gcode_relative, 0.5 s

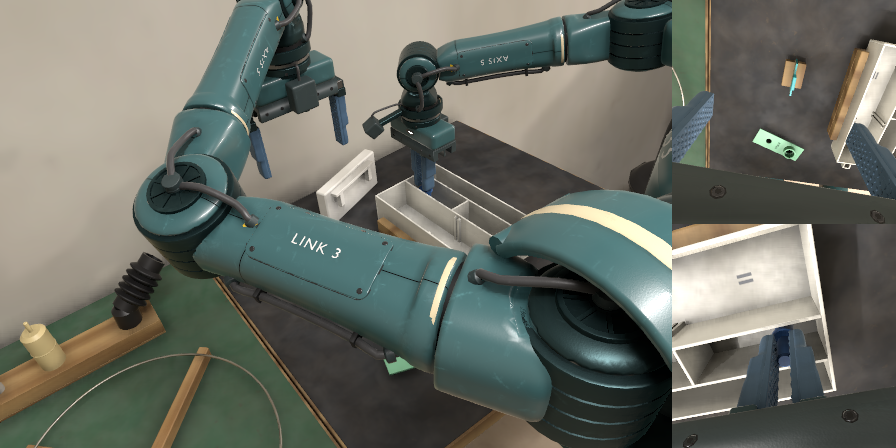R 569 -34 83, 1 0 -100, 100 4 1, 11. L 530 191 260, 0 0 -100, 0 -100 0, 110. Base. Camera -76 436 640, 72 -32 -62, -51 -85 -15

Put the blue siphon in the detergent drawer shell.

T1 G91 G1 X1.0 Y1.0 Z9.0 A0.0 B0.0 C0.0 S0.0
